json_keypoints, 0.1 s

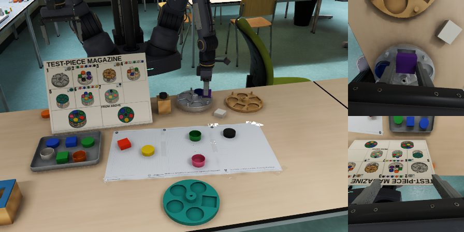R 345 -283 367, 0 0 -100, 0 -100 0, 110. L 365 286 73, 0 0 -100, 92 -40 0, 40. Base. Camera 1547 -141 722, -83 19 -53, 24 97 -3
{"right": {"points": [344.9, -283.0, 487.0, 344.6, -217.9, 367.0, 344.7, -347.9, 366.9]}, "left": {"points": [365.2, 286.0, 192.9, 392.4, 274.0, 72.7, 336.9, 298.1, 73.0]}, "base": [0.0, 0.0, 0.000]}

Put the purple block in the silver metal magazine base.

{"right": {"points": [344.7, -283.1, 486.9, 344.6, -218.0, 367.0, 344.6, -348.0, 366.9]}, "left": {"points": [365.1, 285.9, 190.3, 390.9, 274.8, 70.2, 338.0, 297.2, 70.5]}}
